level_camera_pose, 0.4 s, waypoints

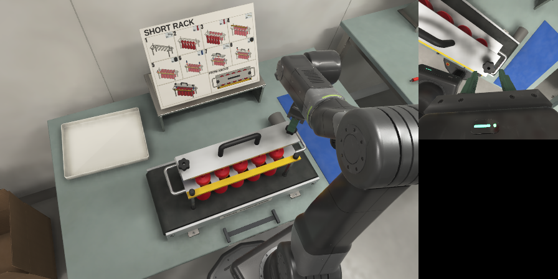R 267 747 497, 0 100 0, 52 0 85, 48. Base. Camera 1082, 1 87 50, 100 -1 0
R567687374500600500552500585048 B500500500

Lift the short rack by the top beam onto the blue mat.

R567679374500600500552500585048
